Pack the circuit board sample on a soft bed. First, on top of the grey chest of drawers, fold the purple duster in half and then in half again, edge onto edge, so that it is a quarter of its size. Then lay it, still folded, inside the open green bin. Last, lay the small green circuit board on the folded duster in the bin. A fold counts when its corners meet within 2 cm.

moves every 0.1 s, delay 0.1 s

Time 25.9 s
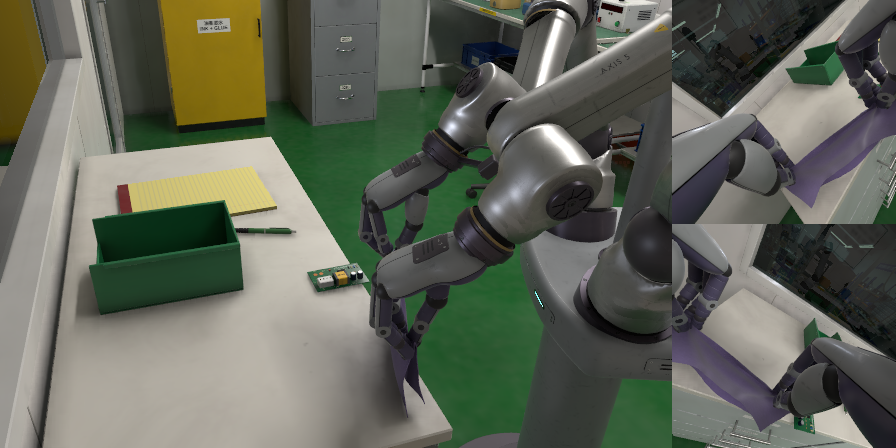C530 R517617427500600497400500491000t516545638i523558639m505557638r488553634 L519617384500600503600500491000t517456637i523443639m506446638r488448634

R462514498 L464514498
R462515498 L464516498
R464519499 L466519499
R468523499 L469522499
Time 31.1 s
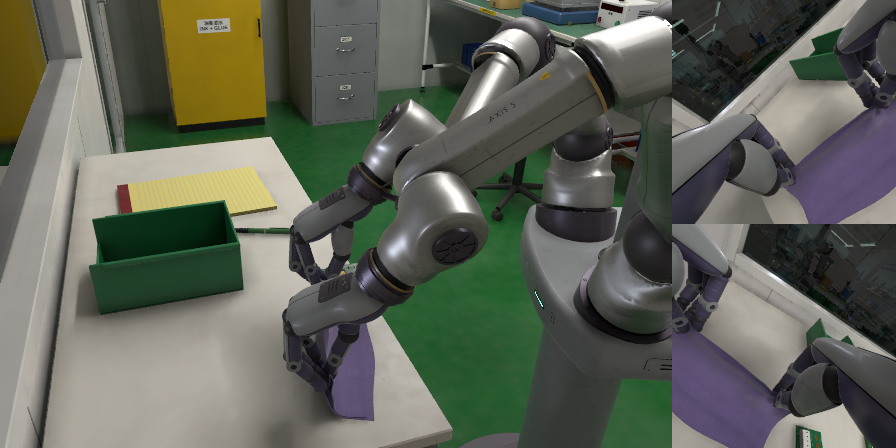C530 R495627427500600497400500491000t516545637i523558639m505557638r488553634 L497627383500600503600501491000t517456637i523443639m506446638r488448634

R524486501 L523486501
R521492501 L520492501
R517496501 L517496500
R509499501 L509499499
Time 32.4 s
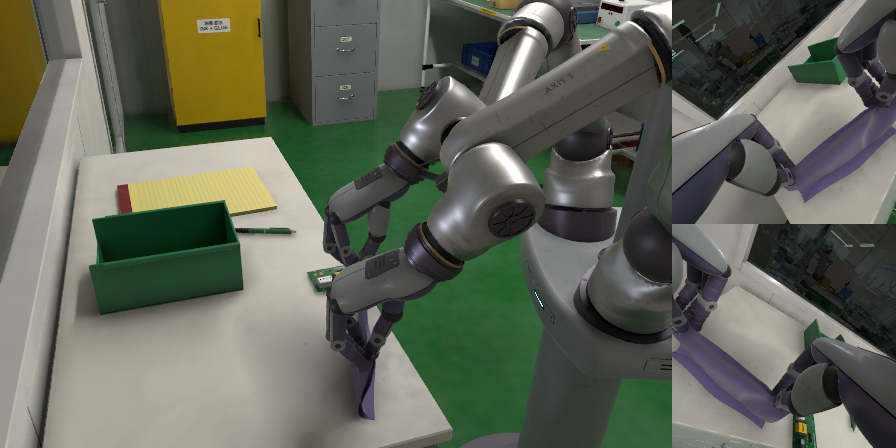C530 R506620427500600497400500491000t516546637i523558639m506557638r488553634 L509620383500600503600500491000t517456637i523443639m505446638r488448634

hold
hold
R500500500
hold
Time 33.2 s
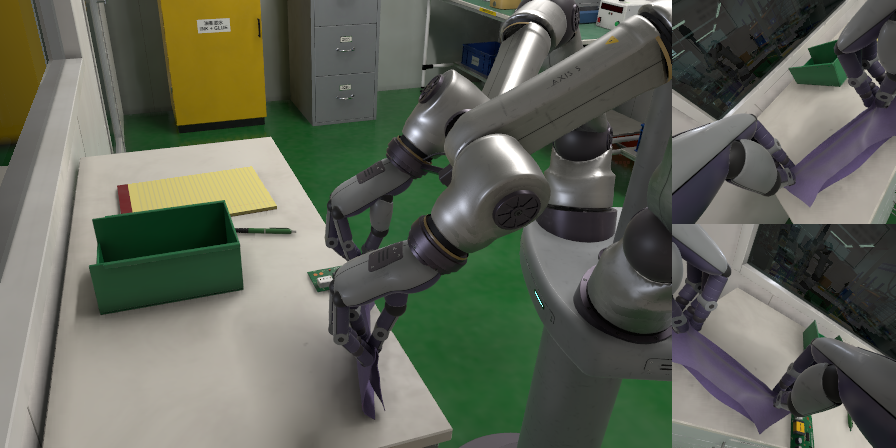C530 R507619427500600497400500491000t516546637i523558639m506557638r488553634 L509618383500600503600500491000t517456637i523443639m505446638r488448634

hold
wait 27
R498508500 L498509499
R494516500 L495517499
R488521500 L489521499
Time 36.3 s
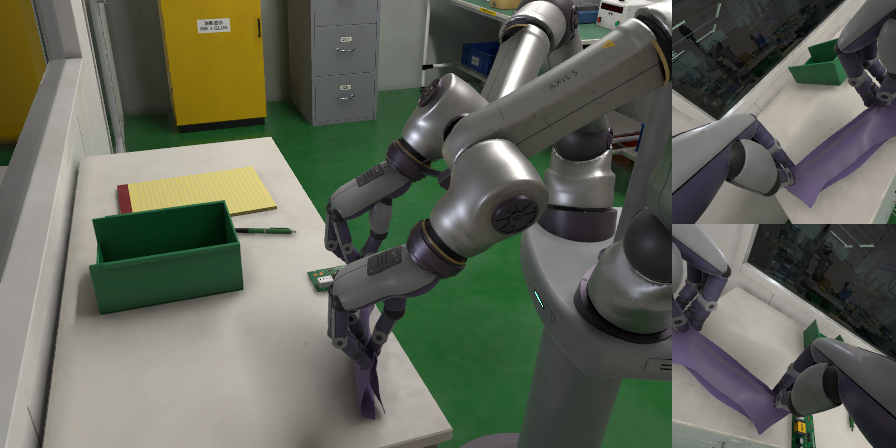C530 R506621427500600497400500491000t516546637i523558639m506557638r488553634 L508621383500600503600500491000t517456637i523443639m506446638r488448634

R483520500 L483521499
R479520499 L479521499
R479519499 L478520499
R480519500 L479519499
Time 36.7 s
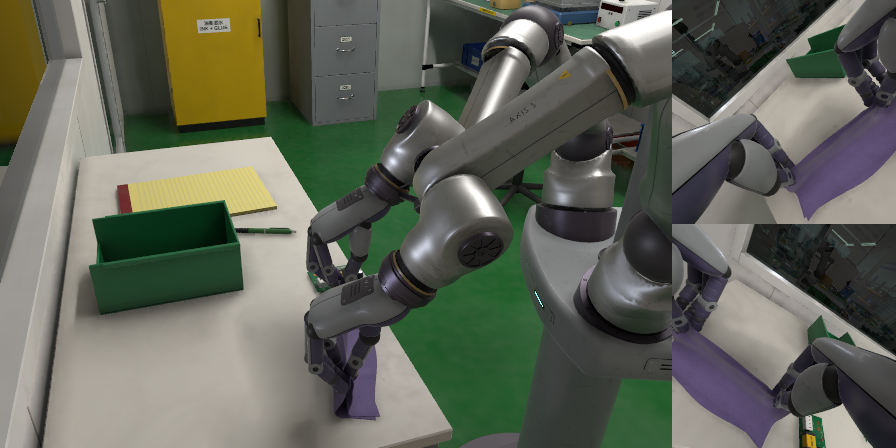C530 R499630427500600497400500491000t516546637i523558639m506557638r488553634 L501630383500600503600500491000t517456637i523443639m505446638r488448634

R481519500 L480519499
R483517499 L483516499
R486513499 L486513500
R493507500 L493507500
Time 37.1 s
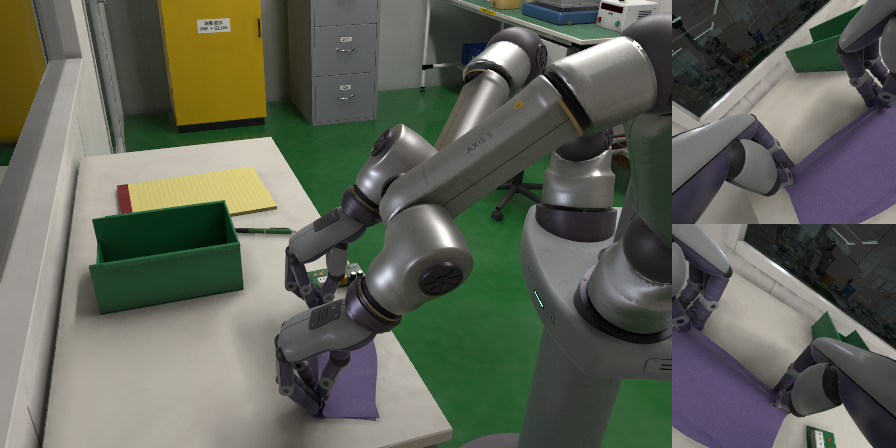C530 R491637427500600497400500491000t516546637i523558639m505557638r488553634 L493637383500600503600500491000t517456637i523443639m506446638r488448634

hold
hold
R499499500
hold
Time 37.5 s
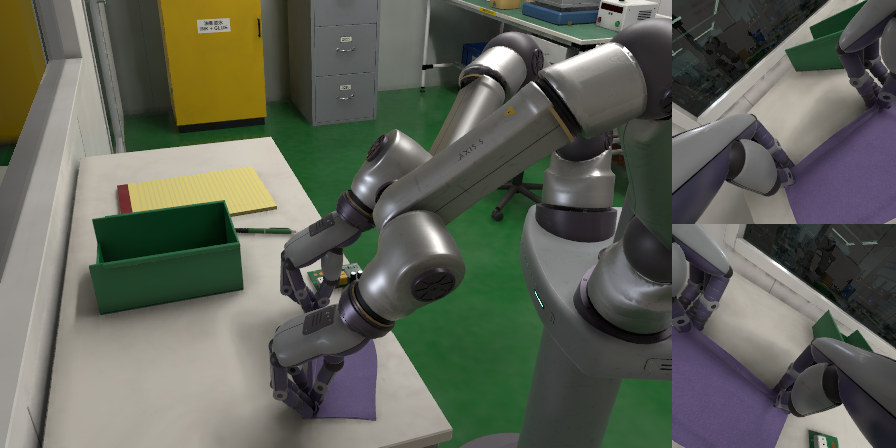C530 R490639427500600497400500491000t516546637i523558639m505557638r488553634 L492639383500600503600500491000t517456637i523443639m506446638r488448634

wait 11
Rt506539480i498476489m500489494r500501500 Lt505462480i498524489m500511493r500498500
Rt503521490i499491496m500496497r499506500 Lt502478490i499512494m500502497r499494500
Rt501500498i500505500m500505499r499511500 Lt500498498i500497499m500491501r499492500
Rt501492500i500505499m500508500r499508500 Lt500506499i501491500m500488501r499489500
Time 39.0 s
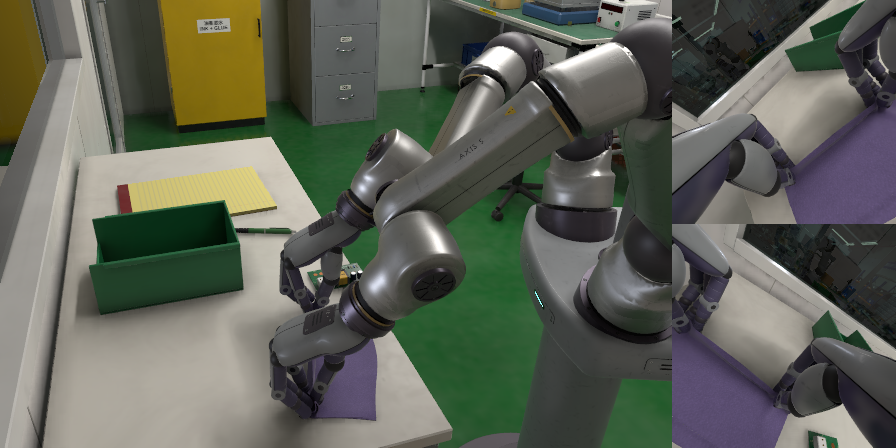C530 R490638427500600497400500491000t516546637i523559639m505558638r488556634 L492639383500600503600500491000t517456637i523442639m505445638r488444634

Rt501491500i501507499m500508500r499507500 L499500500t500508500i501492499m500489500
Rt500491501 Lm500495499
Rt500497500i500503500m500501500 L500500500t500503500i500499499m500499499r500498500
Li500501500m500501500
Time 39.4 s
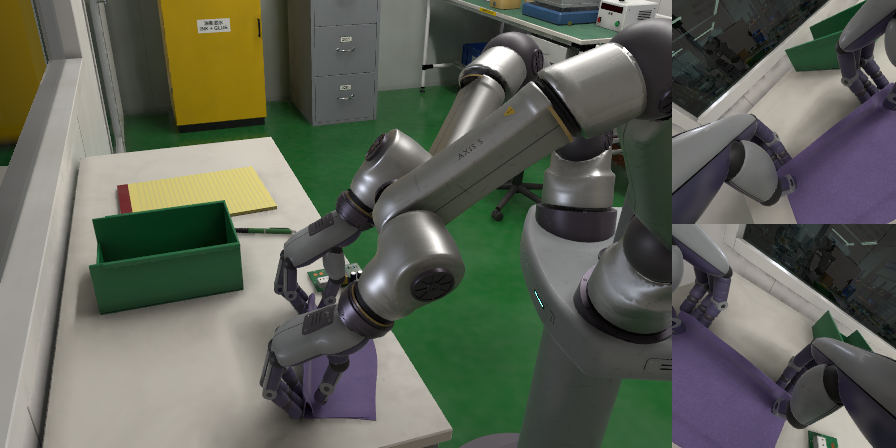C530 R490638427500600497400500491013t517537637i524566638m506566638r487565634 L492639383500600503600500491013t517463637i524433638m505434638r487435634

R500496501t500496500i500505500m500505500r499506500 L500499500t500505500i500496500m500496500r499494500
R500489503t500495500 L500497500
R500480506 L500494500m500496500
R501474508i500501500 L500492500
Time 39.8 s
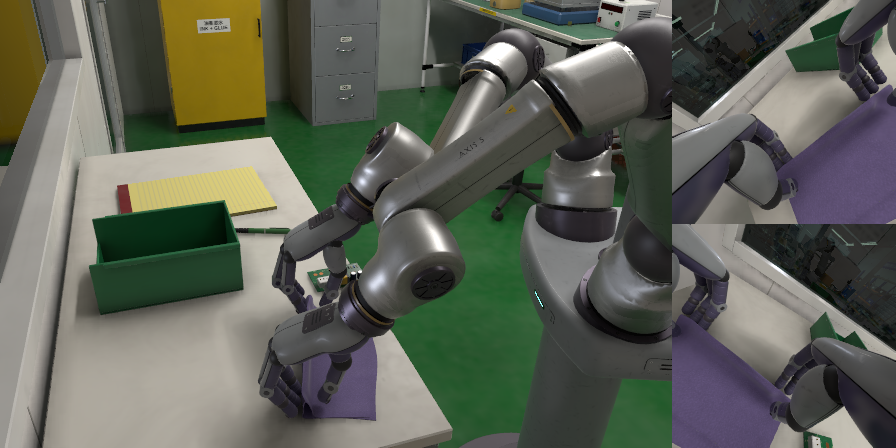C530 R490635428500600497400500491020t517533637i524570638m506570638r486571634 L492638383500600503600500491020t517467636i524430638m505430638r486429634

R500466510t500496500i500504500m500504500r500504500 L500490500t500505500i500495500m500495500r500495500
R500460512t500492500i501508500m500508500r499508500 L500489500t500508500i501492500m500492500r499492500
R500461518 L500488499500501500500
R500468525500499500500 L501488500499505500500
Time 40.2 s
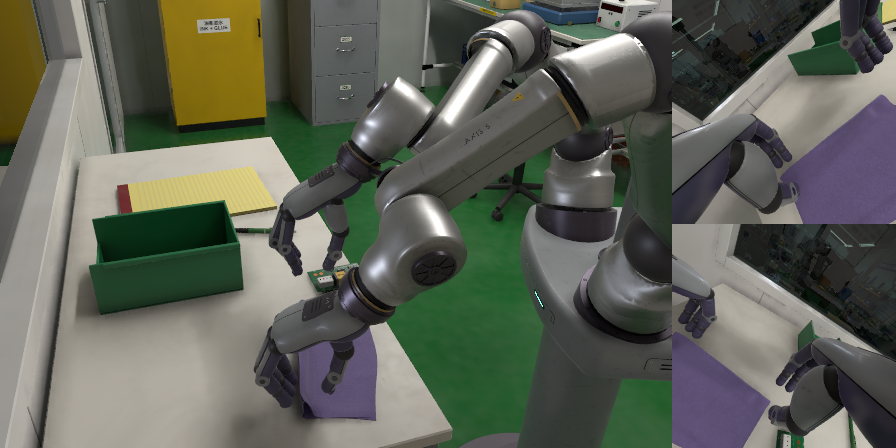C530 R490620433500600497400499491032t516527637i525576638m505576638r486577634 L492633383500600503600501491033t516473637i525424638m505424638r486423634

R500478529 L501490501499510500500
R500487528501498500500 L501492501500515500500
R500493526501498500500 L501494501500518500500
R500495525501498500500 L501494503500519500500
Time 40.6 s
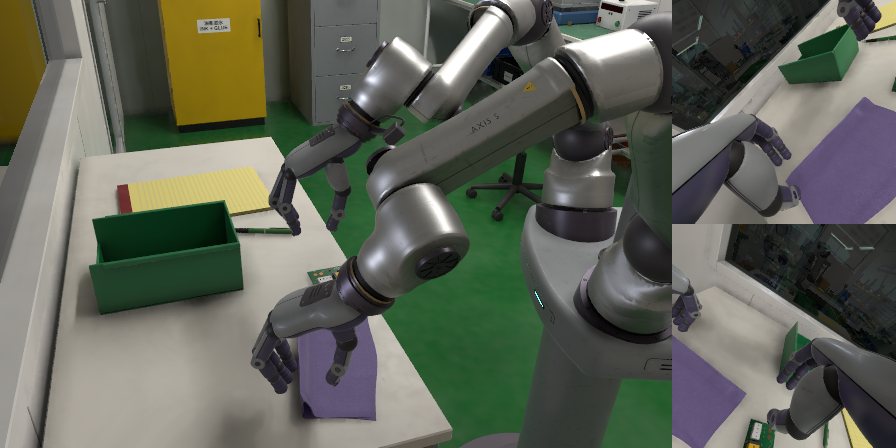C530 R490611445499600498401499489037t516525637i525579638m505579638r486579634 L492629383500600502597501474037t516476636i525422638m506422638r486421634

R500495525501498500500 L502494503500519500500
R500494525500497499500 L502494503500519500500
R500495526500498499500 L503495504501518500500
R500495526500498500500 L503496505500518500500
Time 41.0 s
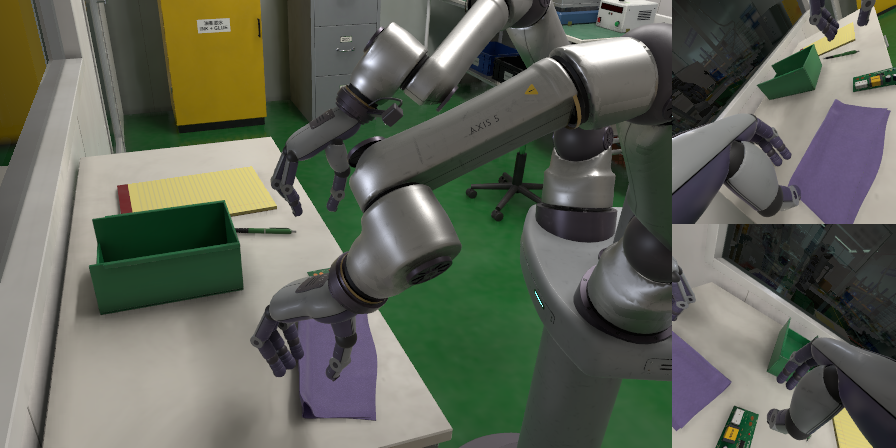C530 R490609457500600498401500485037t516525637i525579638m505579638r486579634 L493626385500600502584501445037t516476636i525422638m505422638r486421634

R500495526501498500500 L504497504500518500500
R499495526501498500500 L504498505500518500500
R500495525500498500500 L504499505500518500500
R500495526500498500500 L504499506500518500500
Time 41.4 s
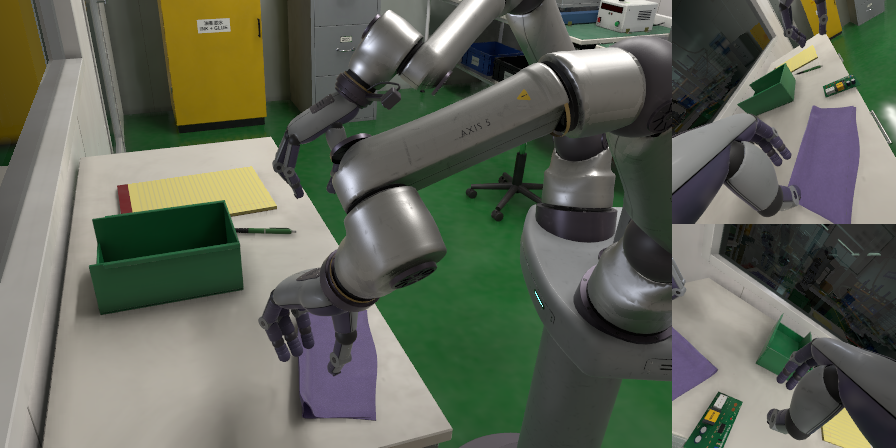C530 R490607467499600499402499482037t516525637i525579638m506579638r486579634 L495625387500600501568501427037t516476636i525422638m506422638r486421634

R500495525500498499500 L504499505500518500500
R500495525501498499500 L504499505500518500500
R500494525501498500500 L504500506500518499500
R500495525500498500500 L504500506499518499500
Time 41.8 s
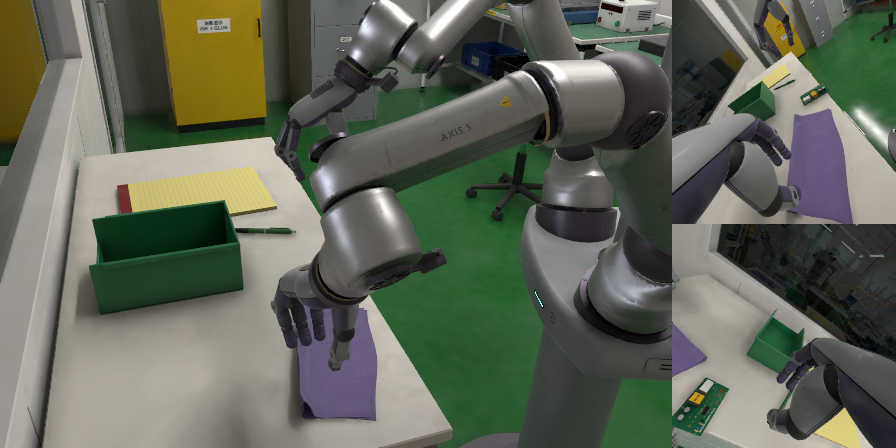C530 R491605478500600499402500479037t516525637i525579638m505579638r486579634 L496625389500600501545501411037t516476636i525422638m506422638r486421634

R499495526500498500500 L504500506500518500500
R500495526501498500500 L504499506500519500500
R500494525501498500500 L504499506500519500500
R500494525500498500500 L504500506499518500500
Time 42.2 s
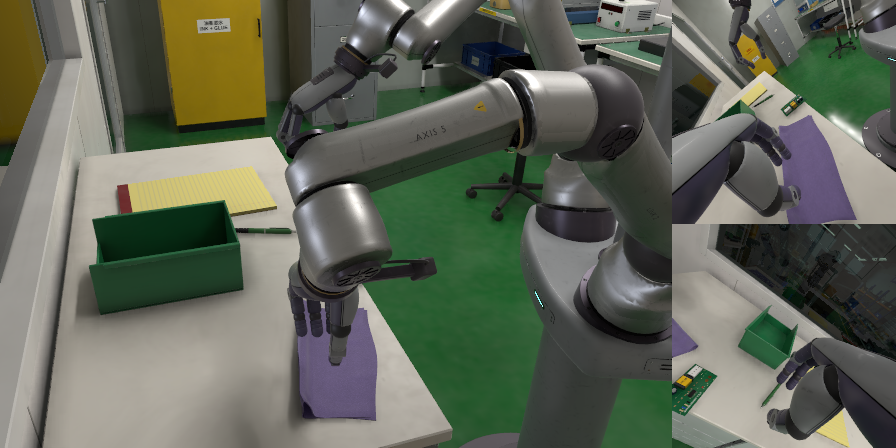C530 R491602489500600500403500476037t516525637i525579638m506579638r486579634 L498624391500600501518501402037t516476636i525422638m506422638r486421634

R500495524500498499500 L504500505499514500500
R500496524 L504499505500507500500
R500497517 L503499503
R500498508
